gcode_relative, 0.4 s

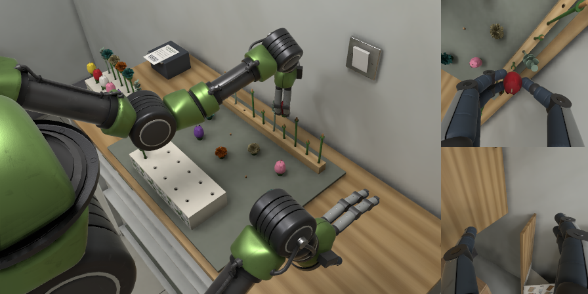R 521 -259 234, 88 -6 -47, 47 4 88, 126, tips 0 -75 146, 12 74 147, -12 74 147. L 751 146 161, 0 0 -100, 82 58 0, 22, tips 0 19 145, 12 -21 146, -12 -21 146. Base. Camera 103 -487 909, 39 59 -70, 78 -62 -8

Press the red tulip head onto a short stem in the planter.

T2 G91 G1 X0.1 Y0.4 Z-26.5 A0.0 B0.0 C0.0 S7.9
